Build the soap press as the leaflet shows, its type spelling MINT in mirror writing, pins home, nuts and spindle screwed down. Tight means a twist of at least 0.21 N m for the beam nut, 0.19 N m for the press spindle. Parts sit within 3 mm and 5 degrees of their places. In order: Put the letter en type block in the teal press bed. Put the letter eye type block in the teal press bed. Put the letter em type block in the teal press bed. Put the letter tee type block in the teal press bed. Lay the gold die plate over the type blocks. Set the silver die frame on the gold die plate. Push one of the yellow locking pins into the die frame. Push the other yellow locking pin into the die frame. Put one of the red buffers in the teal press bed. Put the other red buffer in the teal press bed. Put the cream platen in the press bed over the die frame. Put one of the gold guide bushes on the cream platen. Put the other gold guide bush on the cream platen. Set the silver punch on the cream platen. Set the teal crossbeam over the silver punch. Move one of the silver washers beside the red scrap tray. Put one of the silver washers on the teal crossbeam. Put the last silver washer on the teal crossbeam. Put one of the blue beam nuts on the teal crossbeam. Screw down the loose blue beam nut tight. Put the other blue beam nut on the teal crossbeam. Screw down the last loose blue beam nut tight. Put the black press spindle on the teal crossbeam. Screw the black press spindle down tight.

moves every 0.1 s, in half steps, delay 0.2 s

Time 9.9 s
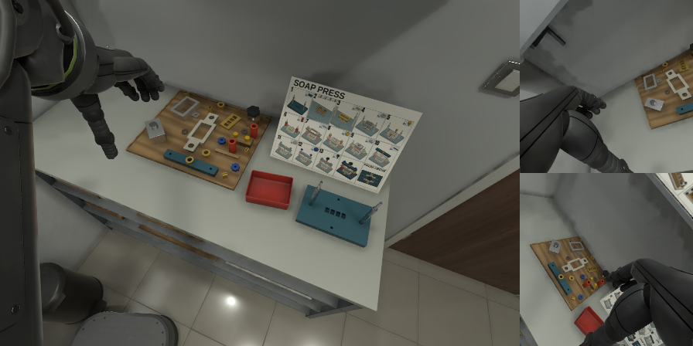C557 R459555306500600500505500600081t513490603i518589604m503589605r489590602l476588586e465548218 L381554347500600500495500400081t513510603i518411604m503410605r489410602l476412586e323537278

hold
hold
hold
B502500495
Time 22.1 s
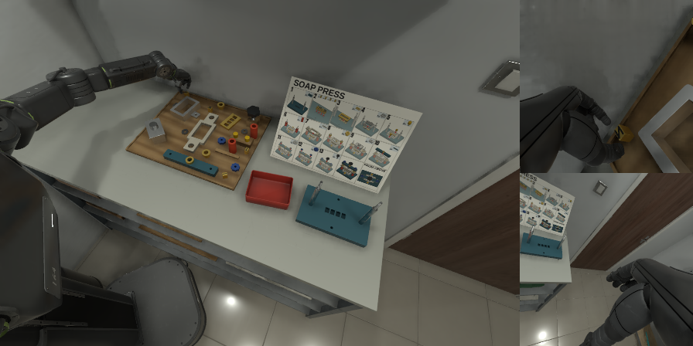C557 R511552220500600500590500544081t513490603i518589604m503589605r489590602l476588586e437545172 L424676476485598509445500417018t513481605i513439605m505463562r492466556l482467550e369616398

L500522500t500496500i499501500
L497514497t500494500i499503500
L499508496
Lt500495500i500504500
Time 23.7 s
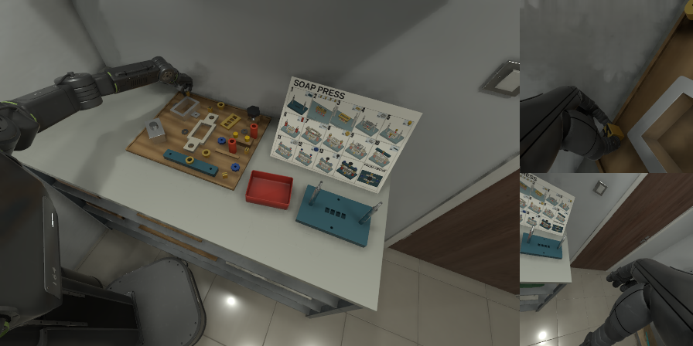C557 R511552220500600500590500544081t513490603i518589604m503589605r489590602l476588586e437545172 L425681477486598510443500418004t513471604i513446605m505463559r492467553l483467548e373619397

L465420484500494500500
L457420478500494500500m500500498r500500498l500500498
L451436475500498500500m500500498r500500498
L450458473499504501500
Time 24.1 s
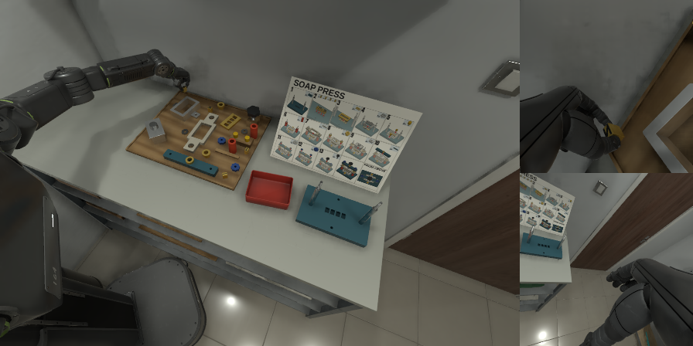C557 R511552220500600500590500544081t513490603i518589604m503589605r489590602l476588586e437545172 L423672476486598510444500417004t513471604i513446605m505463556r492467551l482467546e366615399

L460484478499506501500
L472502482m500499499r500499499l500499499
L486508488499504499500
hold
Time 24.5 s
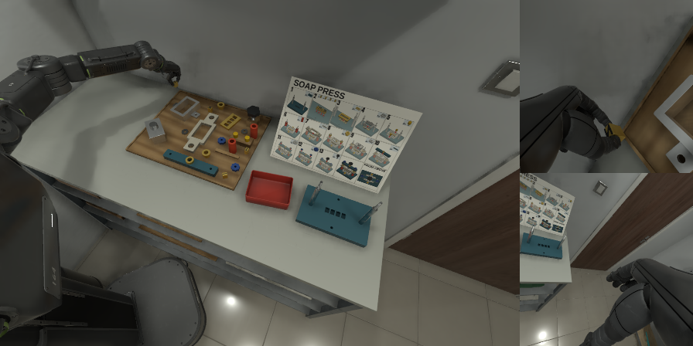C557 R511552220500600500590500544081t513490603i518589604m503589605r489590602l476588586e437545172 L416665473485598511444501417004t513471604i513446605m505463554r492467549l482467544e355607399

L497502497
Lr499499499l500499499
hold
hold
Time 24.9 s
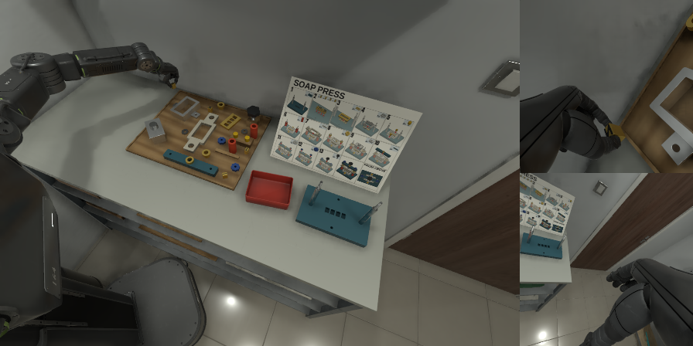C557 R511552221500600500590500544081t513490603i518589604m503589605r489590602l476588586e437545172 L414666472486598510442500418005t513471604i513446605m505462553r492466548l482466544e353606399

hold
B504496500
Lr500499500 B511488501
B518478501
B525470502
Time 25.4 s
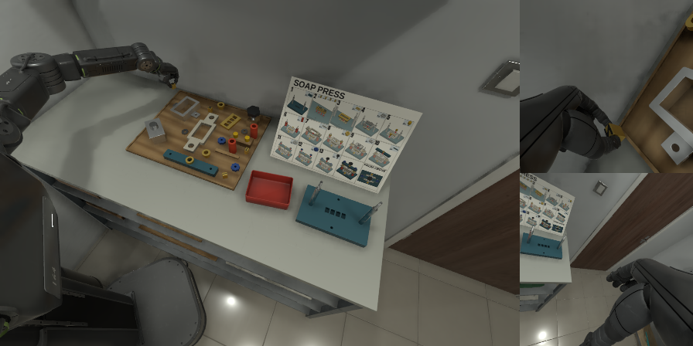C557 R511552220500600500590500544081t513490603i518589604m503589605r489590602l476588586e438545172 L414666472486599510442500418005t513471604i513446605m505462553r491465547l482465543e353606399

B532464502
B537458503
B540453503
B543450503
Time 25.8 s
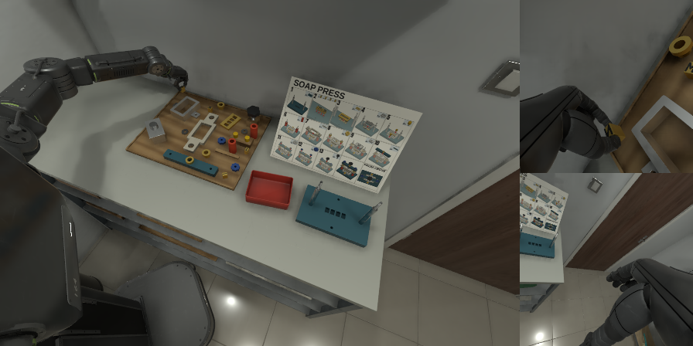C557 R525552215500600500590500544081t513490603i518589604m503589605r489590602l476588586e453546166 L427666466486598510443500418005t513471604i513446605m505462553r491464547l482465543e367606392

B544449503
B544449503
B542451503
B539455503
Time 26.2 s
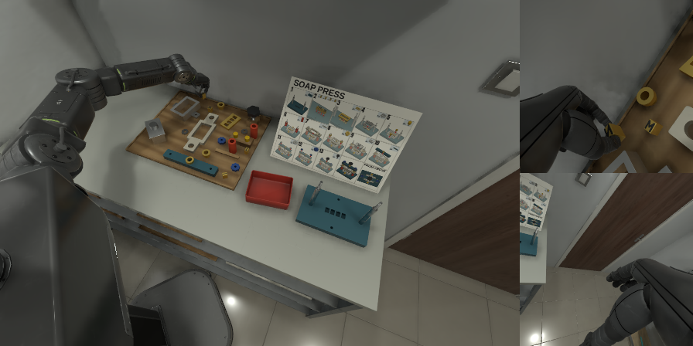C557 R551552206500600500589500545081t513490603i518589604m503589605r489590602l476588586e479545156 L451666456486598510444500417005t513471604i513446605m505462553r491464547l482465543e391606382

B535460503
B529467502
B522474501
B515482501
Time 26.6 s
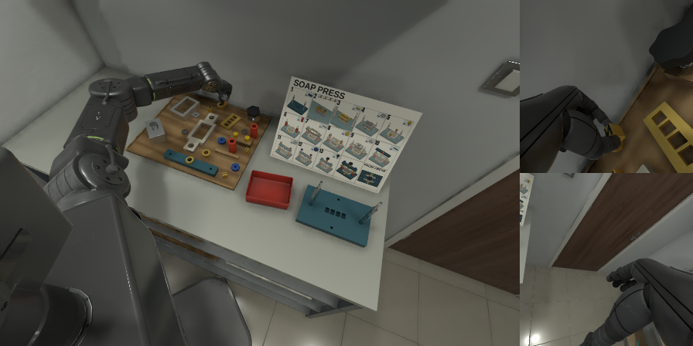C557 R576552196500600500589500546081t513490603i518589604m503589605r489590602l476588586e503546147 L474666446485598510444500417005t513471604i513446605m505462553r491464547l482465543e413606372

B508491501
hold
hold
hold
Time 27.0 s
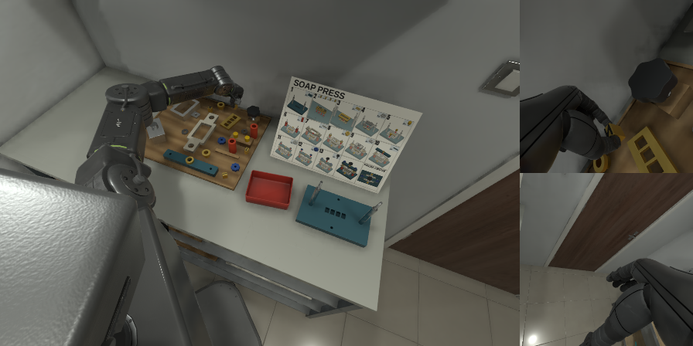C557 R586552193500600500589500546081t513490603i518589604m503589605r489590602l476588586e513546143 L483666442485598510445500417005t513471604i513446605m505462553r491464547l482465543e422606368

hold
hold
hold
hold
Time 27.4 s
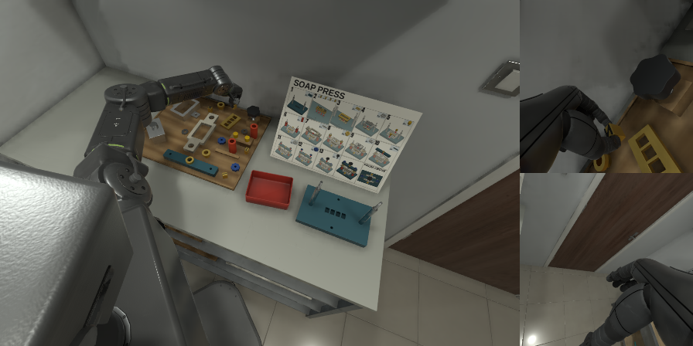C557 R585552194500600500589500546081t513490603i518589604m503589605r489590602l476588586e513545143 L482666443486599510445500417005t513471604i513446605m505462553r491464547l482465543e423606368

hold
hold
hold
hold
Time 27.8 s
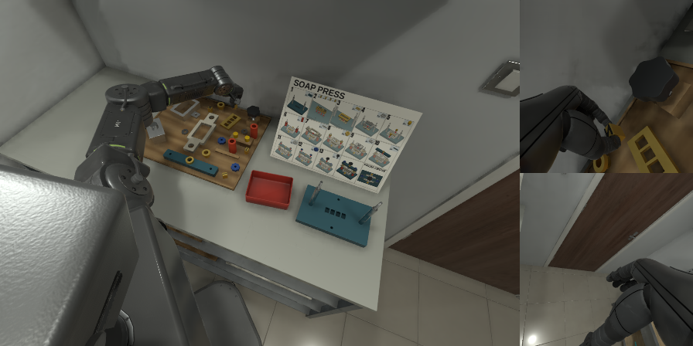C557 R585552193500600500589500546081t513490603i518589604m503589605r489590602l476588586e513545143 L482666442486598510445500417005t513471604i513446605m505462553r491464547l482465543e423606368

hold
Lt503486495
hold
R496510501501496499500e497502497 L500494492
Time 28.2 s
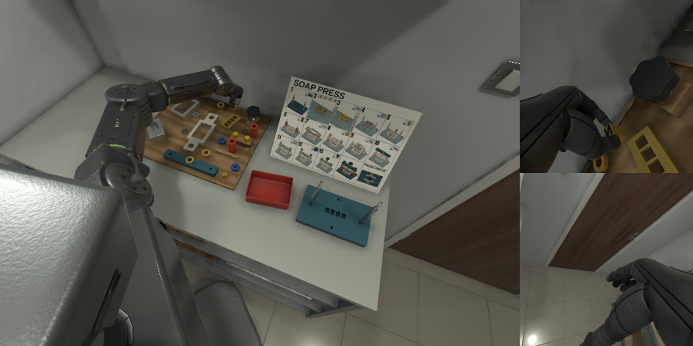C557 R586552194500600500589500546081t513490603i518589604m503589605r489590602l476588586e513545143 L482666442486598510445500417005t513471604i513446605m505462553r491464547l482465543e423606368

R494526508503492500500e493506493 L506488480499502499500
R491554517506486500500e482510487 L515484461497506500500
R490584524507482502500e475510482 L526482437496512498500
R485608528510480502500e479524475 L540482412496516498500
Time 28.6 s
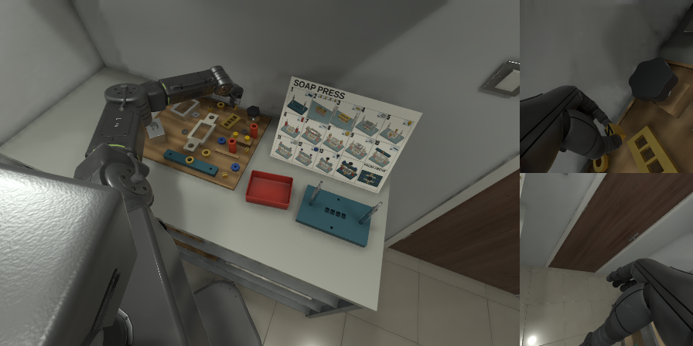C557 R585553194500600500588500548081t513490603i518589604m503589605r489590602l476588586e513546143 L483666442486599510444500417005t515471604i513446605m505462553r491464547l482465543e422606368

R484624529510478502500e492544469 L552482389496520498500
R482632531510476502500e512572461 L564486376496522498500t500486495
R479636533510474502500 L571486369494524500500
R478636538511470503500 L581490370493522498500
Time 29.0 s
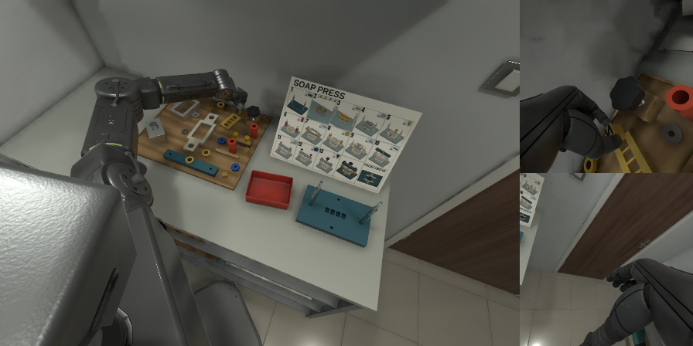C557 R584568199499600504583498556081t513490603i518589604m503590605r489590602l476588586e510549139 L488663430487599509439499421005t515471604i513446605m505462553r491464547l482465543e418601367

R475634543513466505500 L588492375493520498500
R476624553514462506500 L596494381493518498500
R481614567514458506500 L603496388493514498500
R494598583513458507500 L609498397493510498500
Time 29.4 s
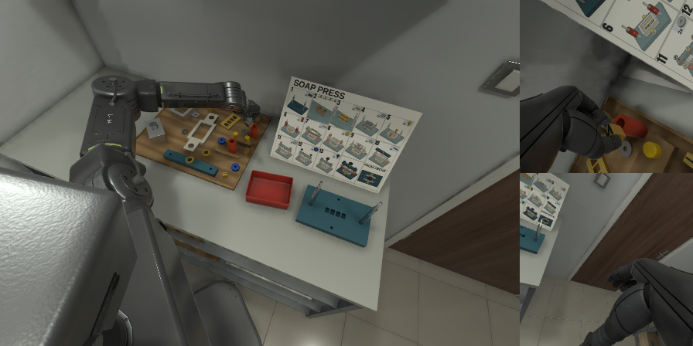C557 R581589204497599510573496568081t513490603i518589604m503590605r489590602l476588586e513562133 L500662411488599508430498429005t514471604i513446605m505462553r491464547l482465543e418601367

R509584599513460507500 L614500405493506498500
R523572608511466506500e644704567 L618502409493502498500
R533562615511472506500e639706594 L620502411493498498500e615558493
R537552623510476504500e622660613 L620502408493494498500e620534493
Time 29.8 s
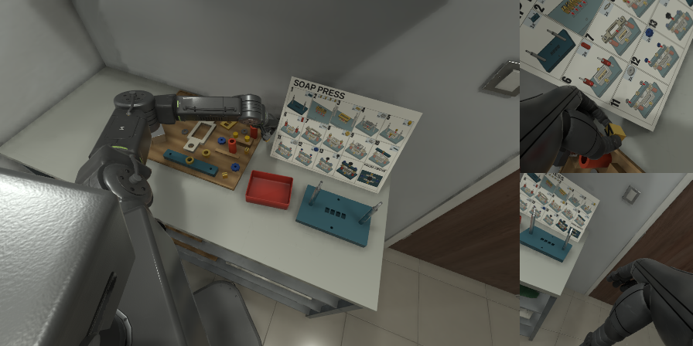C557 R579606217491598515556493582081t513490603i518589604m503590605r489590602l476588586e525577134 L516662394489599505426495433005t514471604i513446605m505462553r491464547l482465543e428612367

R535546630507476504500e605596619 L617502405493488498500e625514495
R534540634506478503500e591552615 L613498401494484497500e628496492
R535540630506480503500e578536614 L607496395494480497500e630472492
R534538617504482502500e563524603 L600492385494478497500e633440492
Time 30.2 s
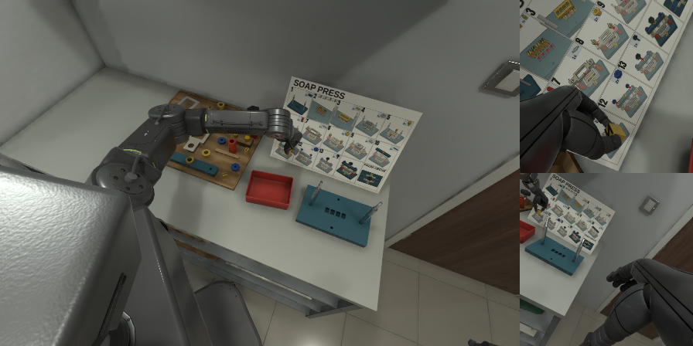C557 R585615235484597518544490589081t513490603i518589604m503590605r489590602l476588586e545604148 L535662379489599501427493432005t514471604i513446605m505462553r491464547l482465543e446619366

R530538598504486502500e549514589 L593488381496476498500e638414488
R524532577503490500500e535508569 L584490376496472498500e638402476
R516528554503494500500 L575494376496470498500e638404459
R509520533 L567506379496470498500e631420444
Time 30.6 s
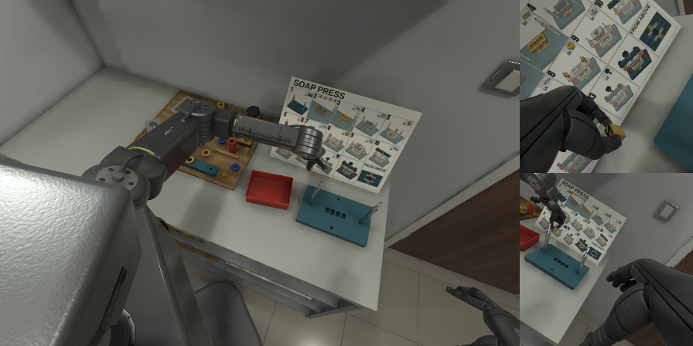C557 R591622254480596518535489593081t513490603i518589604m503590605r489590602l476588586e556609165 L552662362490599496435491424005t514471604i513446605m505462553r491464547l482465543e466613365

L561522381496470498500e623442429
L548540399496474498500e609460426
L533558422497480497500e585478433
L518560450499486499500e562492446
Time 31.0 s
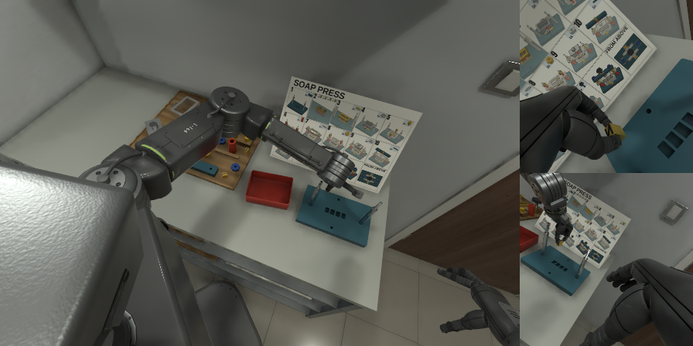C557 R593625261479596519532489594081t513490603i518589604m503590605r489590602l476588586e559610171 L563663342492599493448489415005t514471604i513446605m505462553r491464547l482465543e487600358

L508554473e541498461
L502538487
L499520496
hold
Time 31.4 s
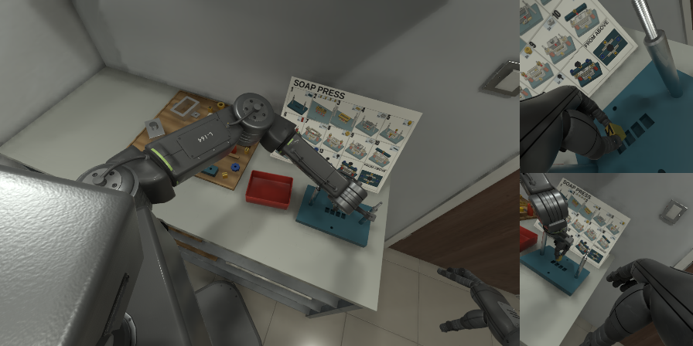C557 R594626261479596519532488594081t513490603i518589604m503590605r489590602l476588586e559610171 L568672332493599491456489411005t514471604i513446605m505462553r491464547l482465543e498597348

Lt499486495i502515495
hold
hold
hold
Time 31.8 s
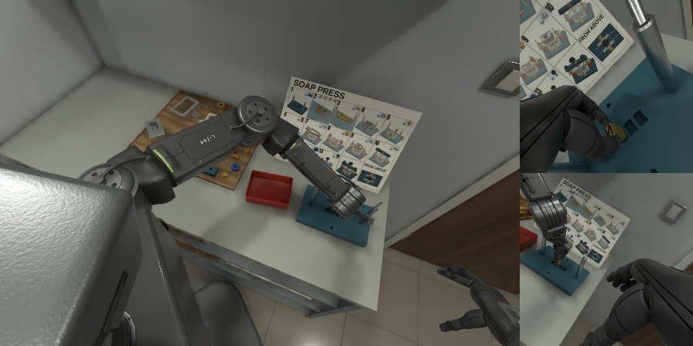C557 R594626261479596519532488594081t513490603i518589604m503590605r489590602l476588586e559610171 L568675331493599491457489411005t514471604i513446605m505462553r491464547l482465543e499597347

hold
R496496501 L496498501
R494496500
L497498503
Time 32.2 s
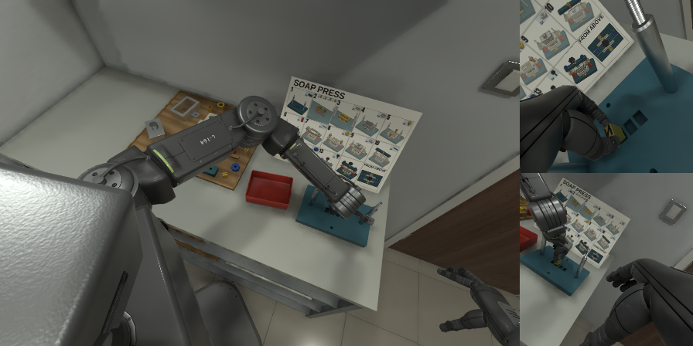C557 R594626261479596519532488594081t513490603i518589604m503590605r489590602l476588586e559610171 L568675331493599491457489411005t512471604i513446605m505462553r491464547l482465543e499597347

Lt502486496
hold
hold
hold
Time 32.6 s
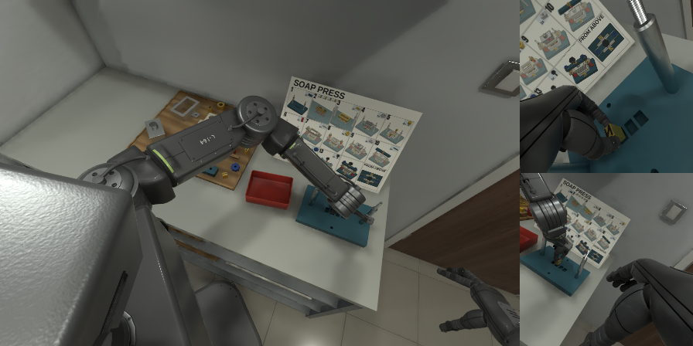C557 R593625261479596519532488594081t513490603i518589604m503590605r489590602l476588586e559610170 L568675331493599491456489411005t512472604i513446605m505462553r491464547l482465543e499597347

L496500501
L494500500499494496500e500500500
L493502501499490493500e501492499
L494504500499490493500
Le506488494
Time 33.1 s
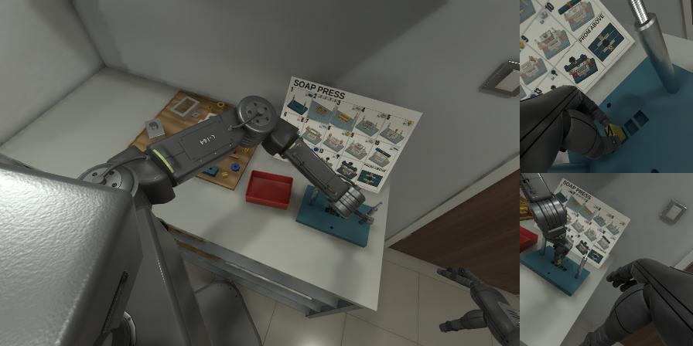C557 R593625261479596519532488594081t513490603i518589604m503590605r489590602l476588586e559610170 L568675332493599491457489410005t513472605i513446605m505462553r491464547l482465543e499597347

L497506500
L499506501
L497508503
L496506504
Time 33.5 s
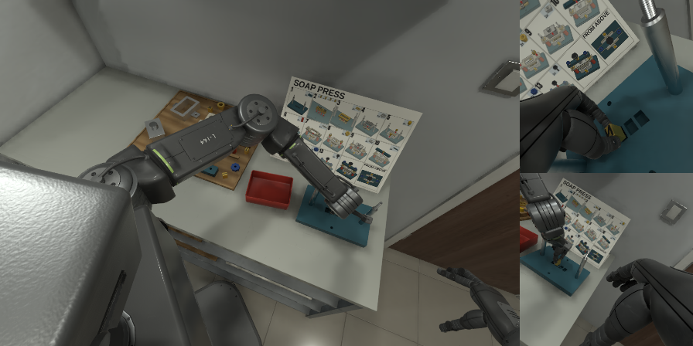C557 R593626261479596519532488594081t513490603i518589604m503590605r489590602l476588586e559610170 L568676332497599490460489409005t513472605i513446605m505462553r491464547l482465543e499596347

L496504504506500503500
L496502501510500504500
L499504499517500509500e529492467
L500508494522498512500
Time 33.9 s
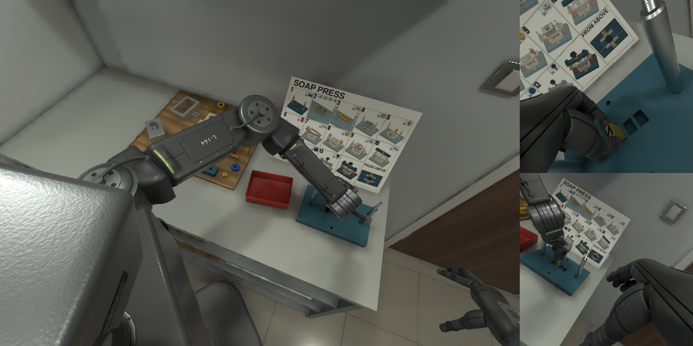C557 R593625261479596519532488594081t513490603i518589604m503590605r489590602l476588586e559610170 L568677332497599490461490409005t513472605i513447605m505462553r491464547l482465543e499596347

L503510492526498516500e545494440
L503510492528500515500
L502506493t502484494
L499502496511500506500
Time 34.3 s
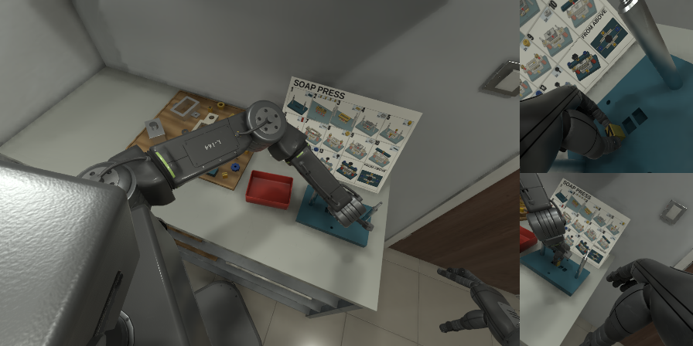C557 R593625261479596519532488594081t513490603i518589604m503590605r489590602l476588586e559609170 L568678331491600500461497408005t513472605i513447605m505462553r491464547l482465543e504595341

hold
hold
hold
Lt502486495i502514495
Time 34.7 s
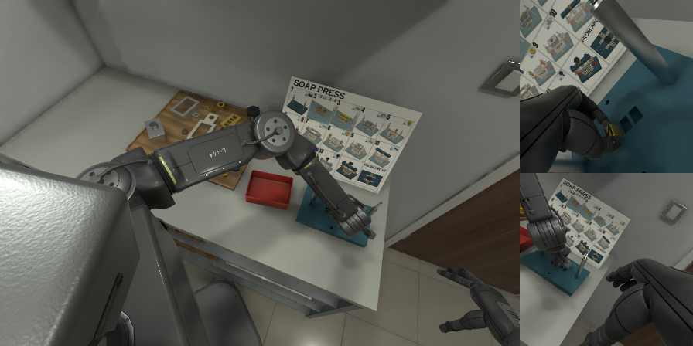C557 R593625261479596519532488594081t513490603i518589604m503590605r489590602l476588586e559609170 L568679331486599509461503408005t513472604i513446605m505462553r491464547l482465543e507596336

Lt501493498i501507498
L496500501t500501500i501500500
L496498501i500499500
L497496500t500502500i500499500
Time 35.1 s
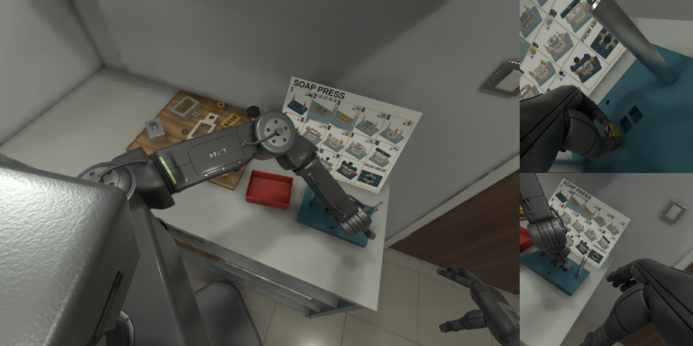C557 R593625261479596519532488594081t513490603i518589604m503590605r489590602l476588586e559609170 L568679331486599509461503408005t513472604i513446605m505462553r491464547l482465543e508596336

L497490500t500503500i500499500
L497484500t500504500i500498500
L497478500t500509500i500494500m500501504r500501503l500502502
L497476500m500500505l500501504
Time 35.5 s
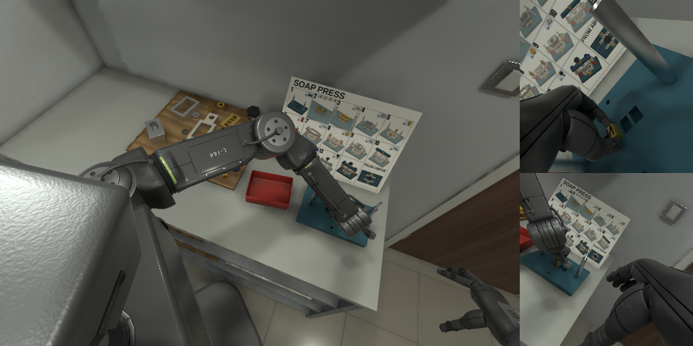C557 R593626261479596519532488594081t513490603i518589604m503590605r489590602l476588586e559609170 L568679331486599509461503408008t512474604i513444605m505462553r491464547l482465543e508595336

Li500498500m500500505r500502504
Lm500500505r500501505l500500502
Lm500501504l500500501
Ll500500501
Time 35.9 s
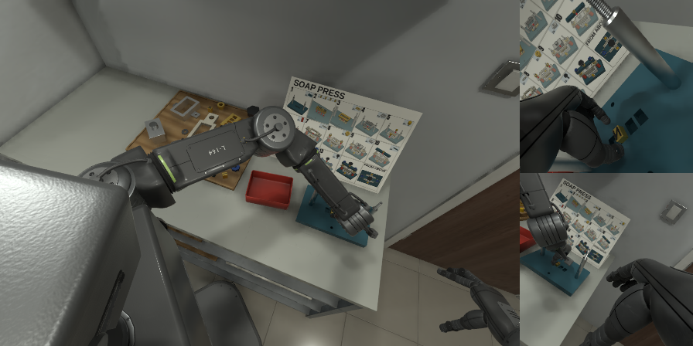C557 R593625261479596519532488594081t513490603i518589604m503590605r489590602l476588586e559609170 L568676331486599509461503408019t512482604i513438605m505463558r492466551l482467546e507594337

L497498500r500500502
Lm500500501l501500501
L497496503l501500501
L498482513499506499500l500500501
Re503502503 L496464528499512499500l500500501e484468524
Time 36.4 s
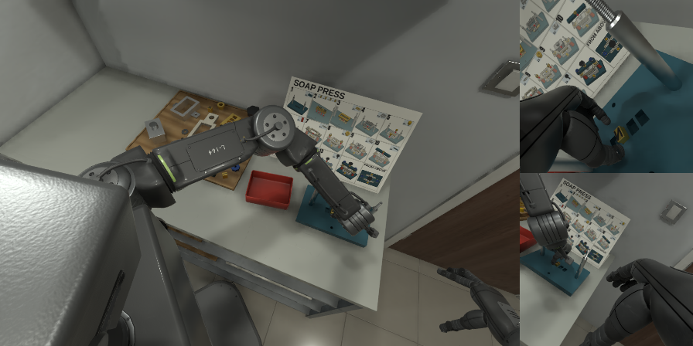C557 R593625261479596519532488594081t513490603i518589604m503590605r489590602l476588586e559609170 L568675331486599509461503408019t512483604i513439605m506464562r492467555l482467548e507593337

L490442551497520497500l500500501e468440542
L483422575499526496500
L474412591497530497500l500500501
L462410600496534496500
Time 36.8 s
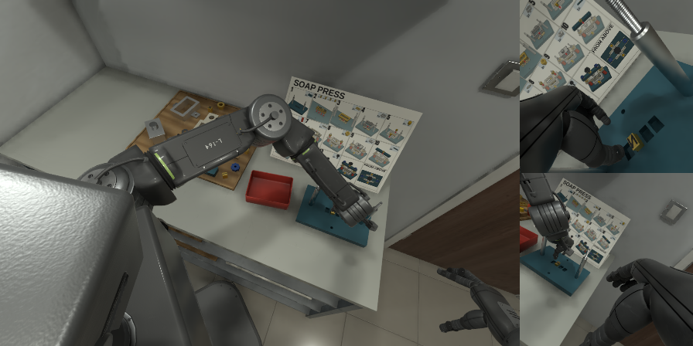C557 R593626261479596519532488594081t513490603i518589604m503590605r489590602l476588586e559609170 L568670335488599509455503411019t512483604i513439605m506464562r492467556l482467549e505589340

L444418601496536496500
L424428597496538496500
L400448581494538497500e346490591
L382468565494536497500e332516585
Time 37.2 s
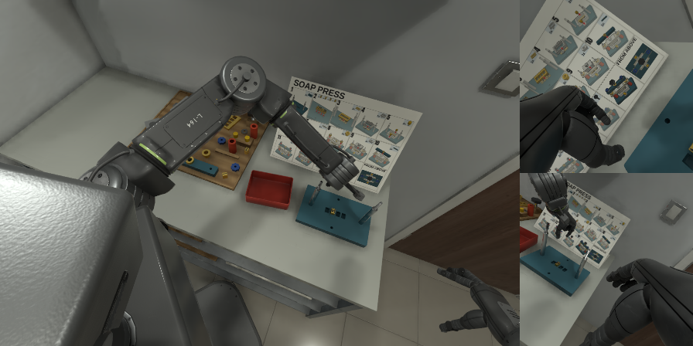C557 R593625261479596519532488594081t513490603i518589604m503590605r489590602l476588586e559609170 L562656351492599510440503420019t512483604i513439605m506464562r492467556l482467550e492578353

L366486548494534497500e321538574
L359498538494532497500e322542554
L355510525496530498500e319552537
L355520519496528498500e323556517
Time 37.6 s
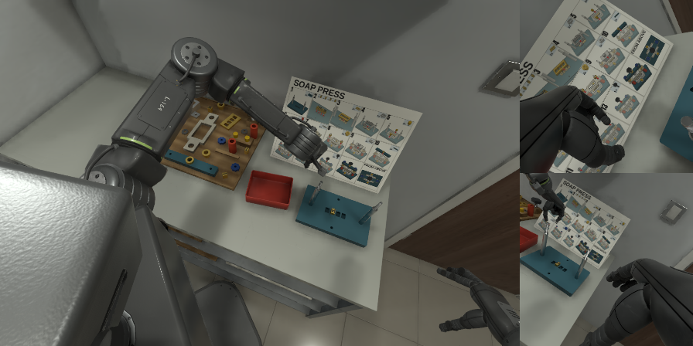C557 R593625261479596519532488594081t513490603i518589604m503590605r489590602l476588586e559609170 L545651361495600508425502433019t512483604i513439605m506464562r492467556l482467550e467578367

L355530514496526498500e323558500
L355536511496524498500e326554483
L357540509496524498500
L358542508494524500500
